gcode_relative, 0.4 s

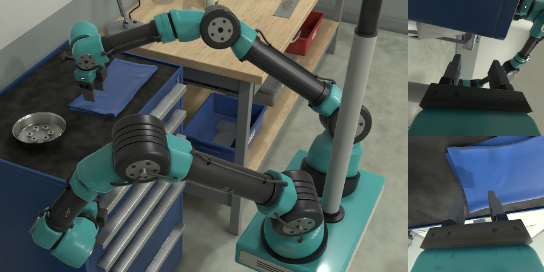R 724 69 191, 0 -11 -99, 16 -98 11, 47. L 503 375 104, 36 -93 -8, 2 -8 100, 56. Camera -277 1285 1201, 36 -71 -60, -88 -47 2

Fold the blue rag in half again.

T1 G91 G1 X-0.2 Y1.2 Z-4.1 A0.0 B0.0 C-0.7 S46.9
T2 G91 G1 X1.8 Y-4.8 Z-17.1 A-4.2 B-0.9 C0.8 S56.2
